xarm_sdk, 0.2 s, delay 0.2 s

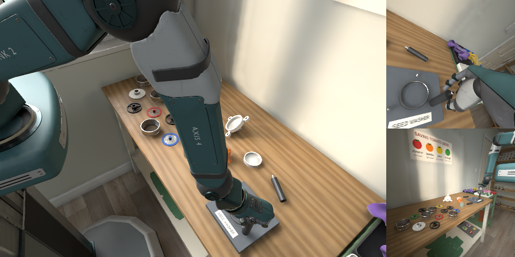R 507 -287 102, 0 0 -100, 83 -56 0, 7, tips 2 30 124, 28 61 126, 7 44 70. Camera 259 -436 718, 30 62 -72, 90 -43 0
arm.set_servo_cartesian([507.4, -286.6, 101.8, -180.0, 0.1, 55.9])
arm.set_gripper_position(62)
arm.move_thumb(2.5, 30.1, 124.4)
arm.move_index(28.2, 60.5, 125.8)
arm.move_middle(6.6, 43.7, 70.0)

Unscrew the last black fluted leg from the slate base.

arm.set_servo_cartesian([507.5, -286.5, 101.9, -180.0, 0.0, 55.9])
arm.set_gripper_position(64)
arm.move_thumb(16.7, 31.5, 122.9)
arm.move_index(15.7, 58.6, 124.3)
arm.move_middle(6.6, 43.7, 69.7)
